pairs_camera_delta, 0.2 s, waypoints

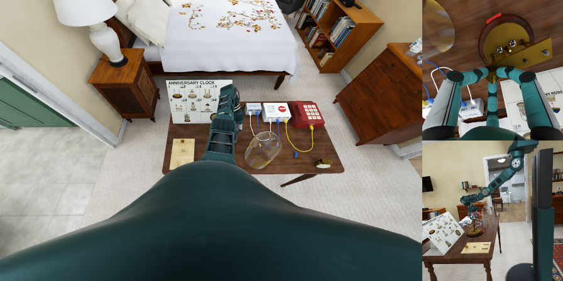R 131 -79 859, 0 46 89, -69 -64 34, 18, tips 0 -18 151, 15 9 151, -15 9 151. Base. Head -3 62. Camera 877, 0 -46 -89

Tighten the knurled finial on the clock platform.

position x=+0 y=-1 z=-1 rotation rx=+0.2 ry=+1.2 rz=+2.3 grip=-15 thumb thumb_x=+0 thumb_y=+17 thumb_z=-9 index index_x=-23 index_y=-13 index_z=-16 middle middle_x=+24 middle_y=-13 middle_z=-16 | base forward=+0 left=+0 turn_left=+0.0
